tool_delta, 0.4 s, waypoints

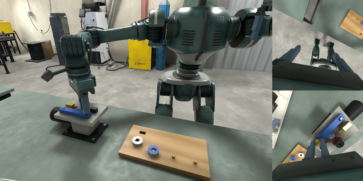R -176 282 433, 0 100 0, -59 0 80, 18. L 451 59 517, 0 100 0, -100 0 10, 110. Base. Camera 420, 0 44 90, 100 0 0

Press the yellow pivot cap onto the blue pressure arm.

R500500512500500500482 L500500500 B500500500
